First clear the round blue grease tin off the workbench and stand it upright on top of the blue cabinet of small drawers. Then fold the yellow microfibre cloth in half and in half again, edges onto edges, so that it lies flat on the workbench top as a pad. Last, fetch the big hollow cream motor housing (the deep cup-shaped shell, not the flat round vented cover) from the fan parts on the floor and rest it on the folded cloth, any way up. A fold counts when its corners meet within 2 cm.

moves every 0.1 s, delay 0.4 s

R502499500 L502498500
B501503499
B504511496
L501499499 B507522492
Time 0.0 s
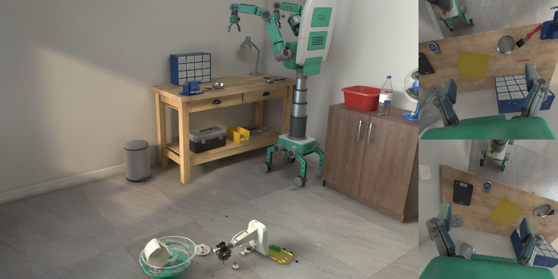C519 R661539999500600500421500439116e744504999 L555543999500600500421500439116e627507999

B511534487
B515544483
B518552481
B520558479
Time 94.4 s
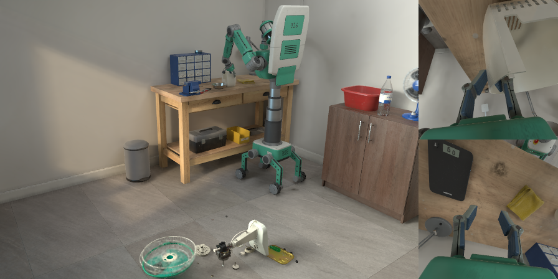C519 R640612999500600500425500434045e720571999 L557649999541582540430500572004e550537999

L500495498
L500486498
L502475501e510488495
L506465504
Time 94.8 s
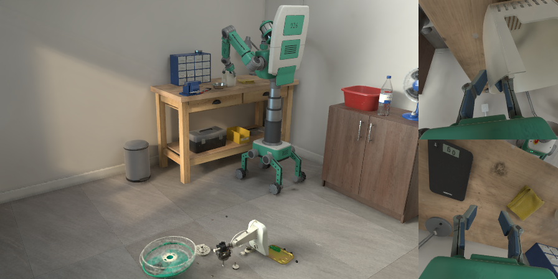C519 R640612999500600500425500434045e720571999 L557649999541582540430500572004e538540999

L513466512501503500500
L524476525501508500500
L533487536500511500500e521508533
L538494541500512500500e520515539
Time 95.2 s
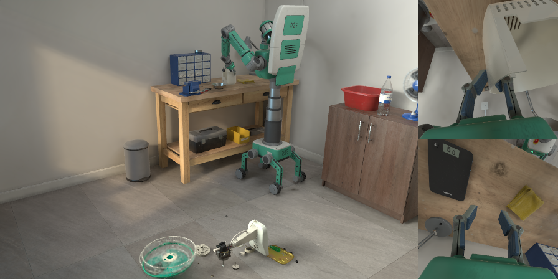C519 R640612999500600500425500434045e720571999 L557642999541582540430500571004e537539999

L539497542501512500500e520519540
L539498541501512500500e522522541
L538498541501511500500e523525540
L539498541501511500500e524529540
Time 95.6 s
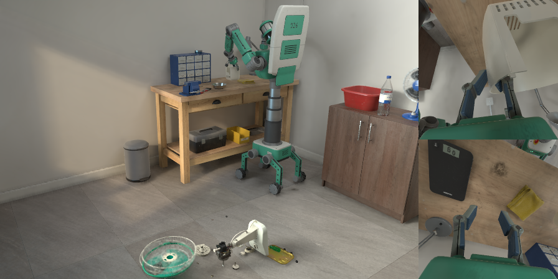C519 R640612999500600500425500434045e720571999 L568634999545582534439501579004e547536999

L538499540501511500500e525533538
L536502537501511500500e524537536
L529507529501508500500e514538530
L520513517501504499500e505531520
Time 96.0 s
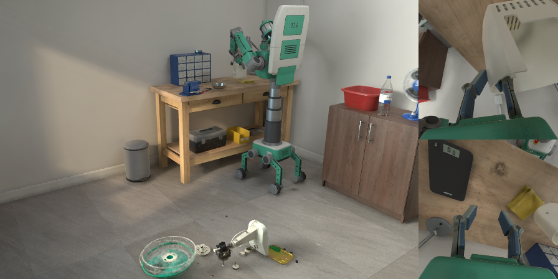C519 R640612999500600500425500434045e720571999 L585633999551582526454501589004e557544999

L511516507e501523513
L505515502502500500500e501516509
L503511499e500513507
L502505498
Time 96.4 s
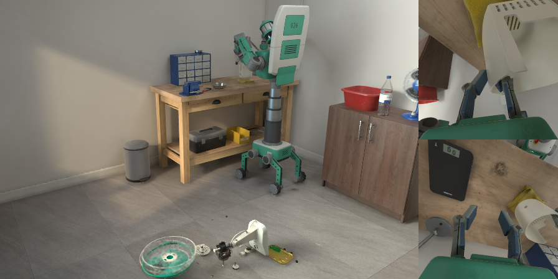C519 R641612999500600500425500434045e720571999 L599636999554582518467501594004e566557999

hold
hold
hold
hold
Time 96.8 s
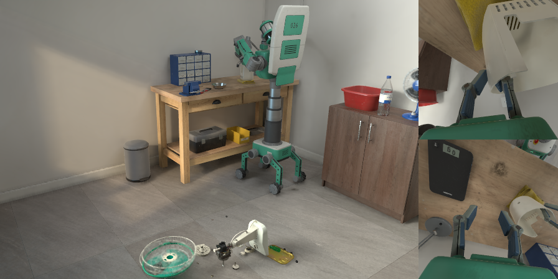C519 R640612999500600500425500434045e720571999 L601642999554582519467500594004e566563999

L500499498
L500502498
L500504498
L500504498
L500504498
L500505498
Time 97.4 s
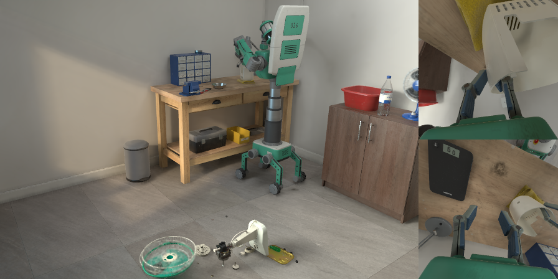C519 R640612999500600500425500434045e720571999 L602643999554582519467500594004e566563999

L500498498
L499497499
hold
hold
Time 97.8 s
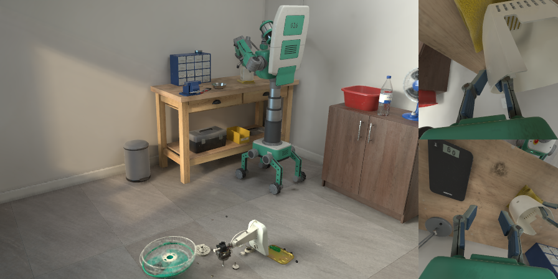C519 R640612999500600500425500434045e720571999 L602644999554582519467499594004e566564999

hold
hold
L500499499500500500530
hold
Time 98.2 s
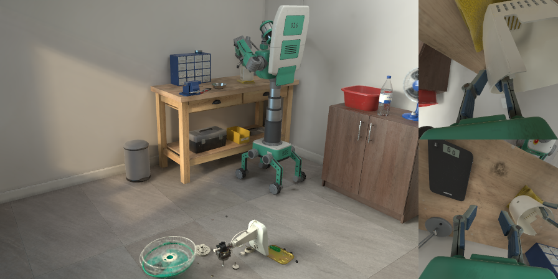C519 R640612999500600500425500434045e720571999 L602644999554582519467500594004e566564999

hold
hold
hold
hold
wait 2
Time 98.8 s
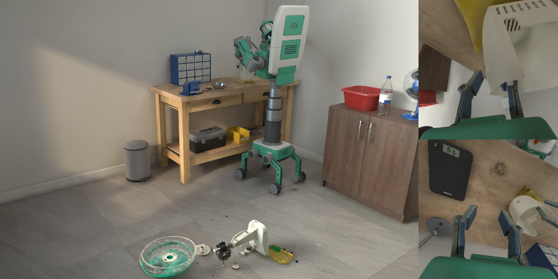C519 R640612999500600500425500434045e720571999 L602644999554582519467500594035e566564999

hold
hold
hold
L497495497
L493489496
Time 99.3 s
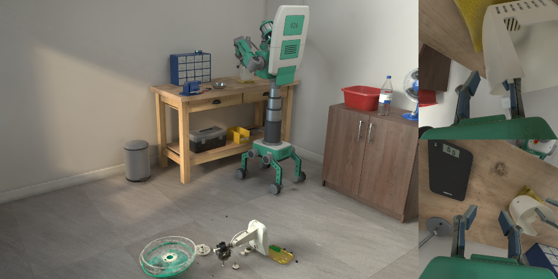C519 R640612999500600500425500434045e720571999 L602644999554582519467500594036e566564999

L489482494
L485476492e502489495
L481472489e505484493
L479470487e504483491
L478471485e497484489
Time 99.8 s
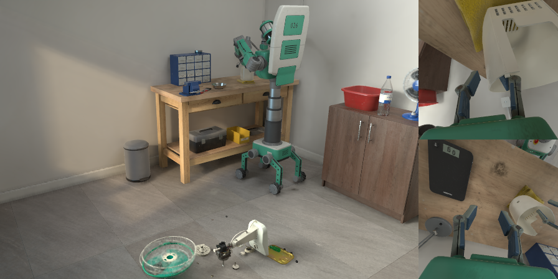C519 R640612999500600500425500434045e720571999 L600642999554582519467500594036e565563999

L478472483e492486487
L477472482e495485487
L478473481e500486489
L481476484
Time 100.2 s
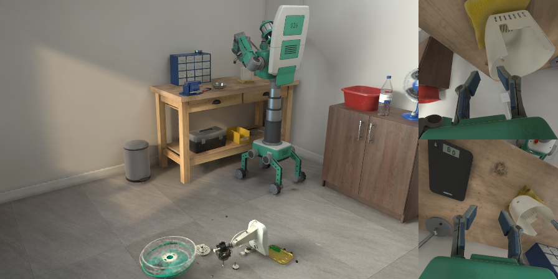C519 R640612999500600500425500434045e720571999 L592631999554582519467500594036e566555999

L486482487
L491489492
L496494496
hold
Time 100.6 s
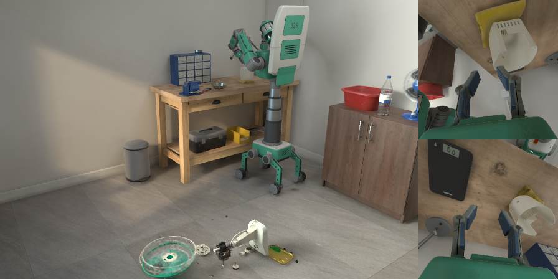C519 R640612999500600500425500434045e720571999 L582620999554582519467499594036e564546999

hold
hold
hold
hold
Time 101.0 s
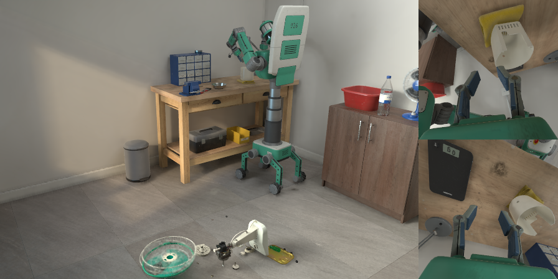C519 R640612999500600500425500434045e720571999 L579616999554582519467500594036e563543999

hold
hold
hold
hold
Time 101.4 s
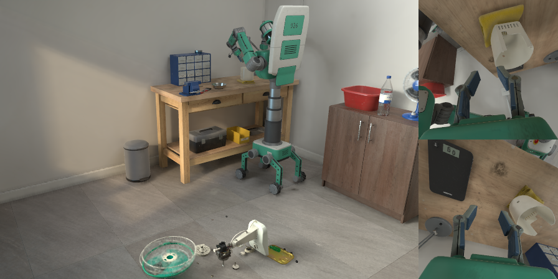C519 R640612999500600500425500434045e720571999 L579616999554582519467500594036e563543999

hold
hold
hold
hold
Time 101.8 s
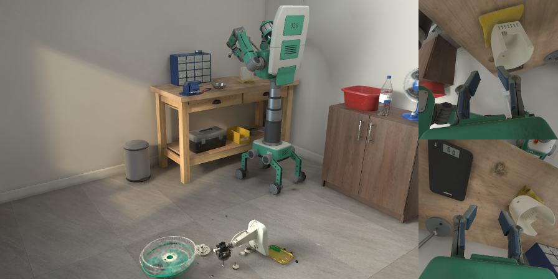C519 R640612999500600500425500434045e720571999 L579616999554582519467500594036e563543999

done
